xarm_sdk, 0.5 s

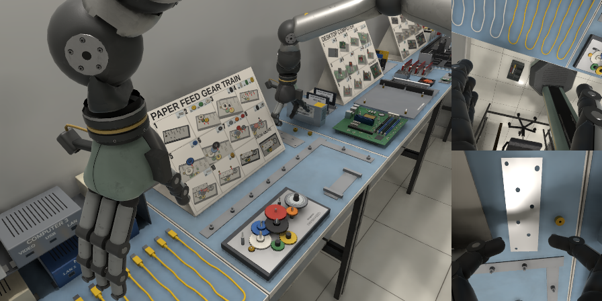R 580 -450 866, -1 -1 -100, -26 -96 1, 51, tips 0 -35 131, 23 103 129, 0 33 133, -23 103 129. L 475 340 1121, 0 0 -100, 0 -100 0, 126, tips 0 76 145, 23 -74 147, 0 -74 147, -23 -74 147. Base. Camera 233 533 1426, 44 -71 -55, -87 -49 -5
right.set_servo_cartesian([580.1, -449.8, 866.2, 179.2, 0.1, -15.3])
right.set_gripper_position(344)
right.move_thumb(0.0, -35.3, 131.4)
right.move_index(23.0, 103.1, 128.6)
right.move_middle(0.0, 33.4, 133.5)
right.move_ring(-23.0, 103.2, 128.7)
left.set_servo_cartesian([474.5, 339.9, 1121.0, 180.0, 0.1, 0.0])
left.set_gripper_position(850)
left.move_thumb(0.0, 75.7, 144.9)
left.move_index(23.0, -74.1, 146.5)
left.move_middle(0.0, -74.1, 146.5)
left.move_ring(-23.0, -74.1, 146.5)
base.move(0.0, 0.0, 0.0)

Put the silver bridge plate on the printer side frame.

right.set_servo_cartesian([590.0, -451.4, 833.4, 179.4, -0.1, -15.2])
right.set_gripper_position(345)
right.move_thumb(0.0, -35.3, 131.9)
right.move_index(23.0, 103.3, 128.3)
right.move_middle(0.0, 33.5, 133.4)
right.move_ring(-23.0, 103.1, 128.8)
left.set_servo_cartesian([474.1, 339.9, 1120.1, 179.9, 0.1, 0.0])
